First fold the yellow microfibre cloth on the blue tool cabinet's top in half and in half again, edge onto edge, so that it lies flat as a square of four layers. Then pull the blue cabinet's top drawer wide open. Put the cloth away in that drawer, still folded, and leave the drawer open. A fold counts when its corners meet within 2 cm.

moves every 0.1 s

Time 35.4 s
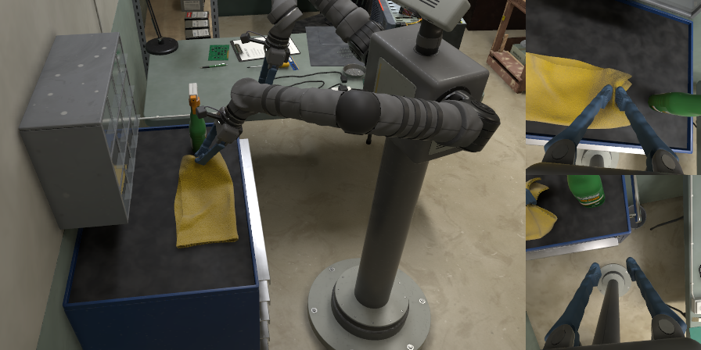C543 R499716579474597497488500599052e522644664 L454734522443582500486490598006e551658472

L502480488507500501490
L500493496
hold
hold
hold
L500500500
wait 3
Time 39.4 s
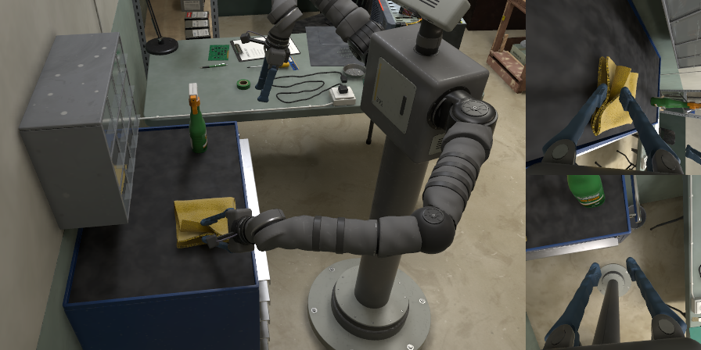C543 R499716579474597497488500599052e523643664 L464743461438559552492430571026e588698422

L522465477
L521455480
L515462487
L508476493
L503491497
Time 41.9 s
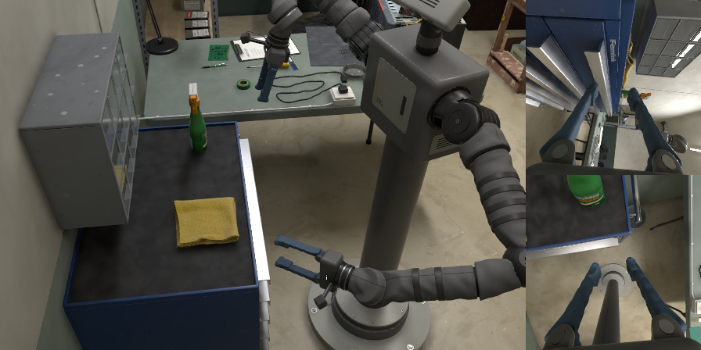C543 R498716579474597497488500599052e523643664 L510759457414509551496401511060e643720417

L500532498515494505500e501542517
L500519498508496503500e501524511
Le500509505
L500502500501499501500
L500501501
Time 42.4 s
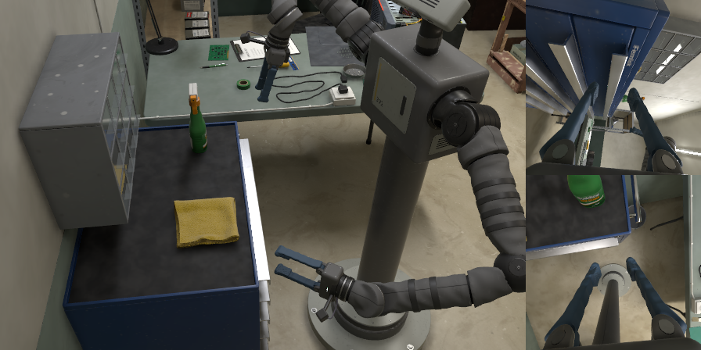C543 R498716579474597497488500599052e523643664 L510765456412500548500400500060e643731422

hold
hold
hold
L481500510
L465500519
L460499522
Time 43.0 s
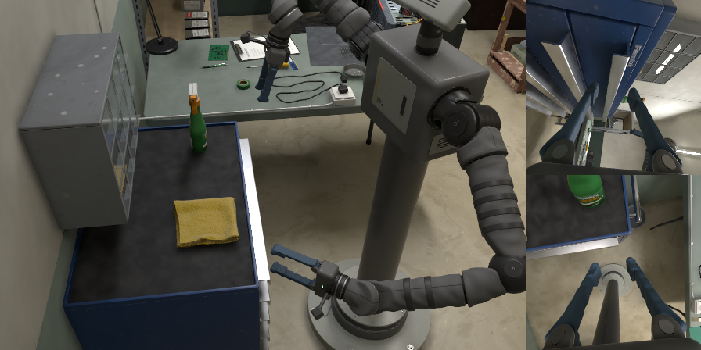C543 R499716579474597497488500599052e523643663 L505765459412499548501400500060e639734423

L470499516
L484500509
hold
hold
L500500500500500499460
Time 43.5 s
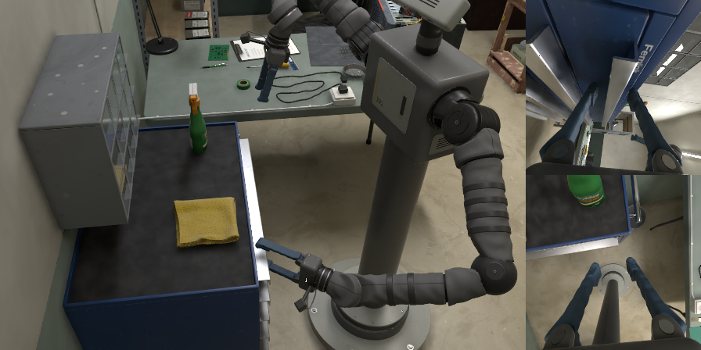C543 R498716579474597497488500599052e523643663 L497765463412500547500400500060e632738424

L500500500500500499460
L500500500500500500460
L500500500
L500500500500500500460
L500500500500500500472
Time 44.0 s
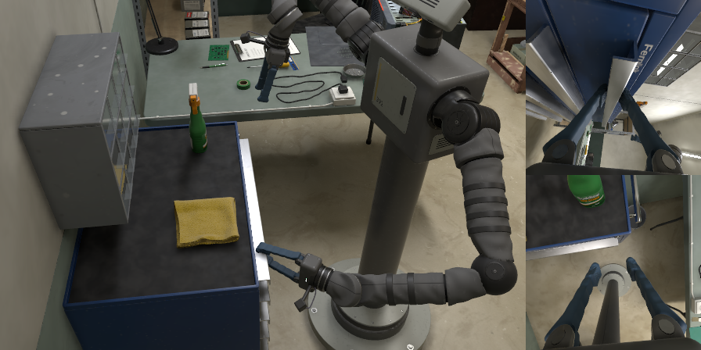C543 R498716579474597497488500599052e523643664 L497765463412500547500400500021e632737424

hold
hold
hold
hold
hold
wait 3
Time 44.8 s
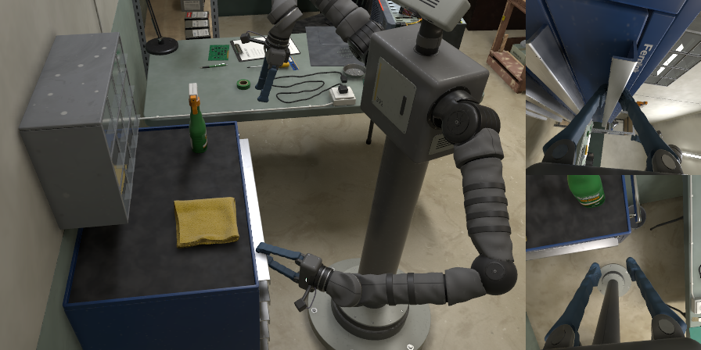C543 R498716579474597497488500599052e523643664 L497765463412500547500400500020e632737424

R496504479498509499503 L507500500
R492508458496519499500 L515500501
R489511441495526498500 L526500503
R489511436495528498500 L536500504
R490511436494529498500 L545501505
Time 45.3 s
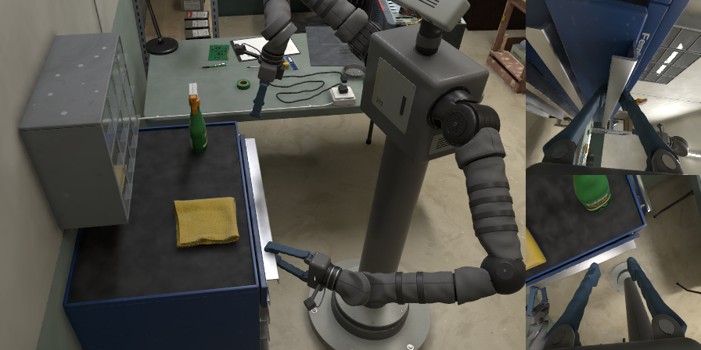C543 R495719560476597500518505598055e514639645 L504765464412500547501400501020e638737424

R489511435494529498500 L549501505
R488512435493529498500 L552501505e541479497
R488512435493528498503 L557501506e543473497
R489512435493528498500 L561501506e543468497
R489511435493528498504 L564501507e541462497
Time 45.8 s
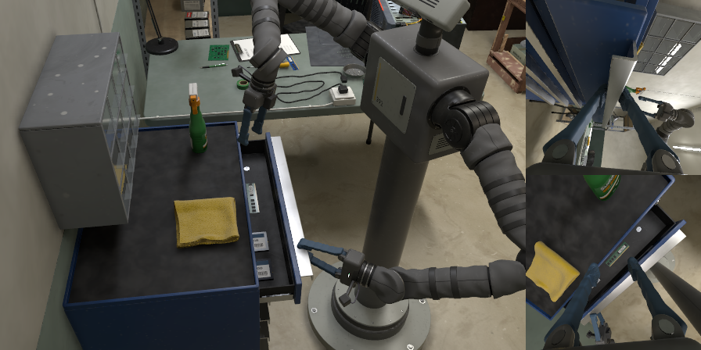C543 R490724533480598501557511582059e506642617 L527765467412499547501400501020e656729424

R489511435494529498500 L565501507
R488511435494529498500 L566501507
R488511435494529498500 L566501507
R488512435494529499500 L566501507
R488512435493529499500 L564501507
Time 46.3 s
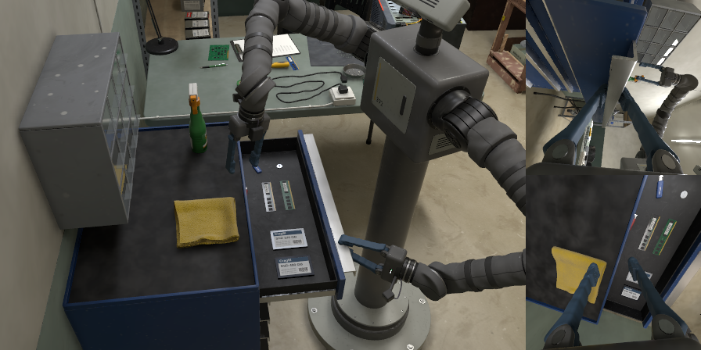C543 R485729505484599501586513550059e506650589 L555765470412499547502400501020e668709421

R488512435493528499503 L561501506
R488511436493528499500 L556502506
R489510441494527499500 L552501505
R492507457496519500500 L548501504
R495504476497511500500 L544501504
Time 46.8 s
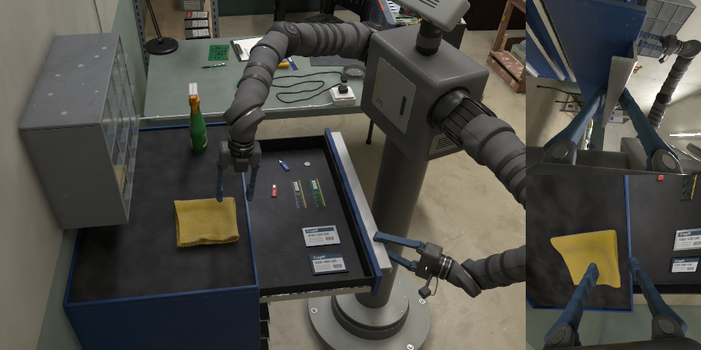C543 R480734482487599499598513515062e513662563 L577765473412498547502400501020e658691415

L537501503
R498500497499501501500 L529501502
L519502501
L511502500
hold
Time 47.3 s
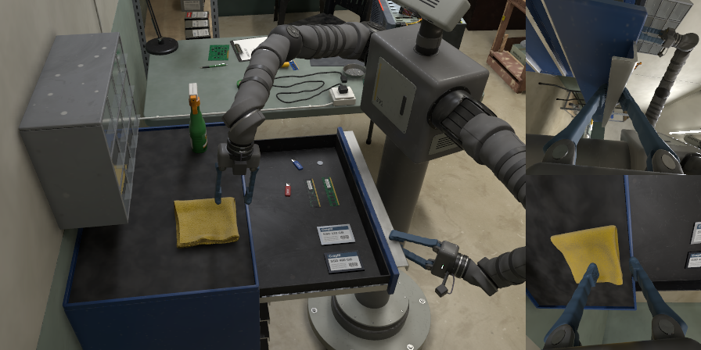C543 R480734481486599498598514513062e514664561 L587765474412498547502400500020e656689415

R500500500
hold
hold
L502502499500500497536
hold
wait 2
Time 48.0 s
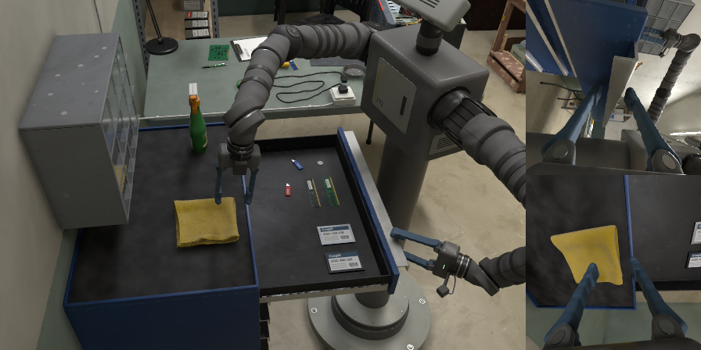C543 R480734480486599498598514513062e514663561 L587765474412500547501400501056e656688415

hold
hold
L505500498
L512499494
L525500487
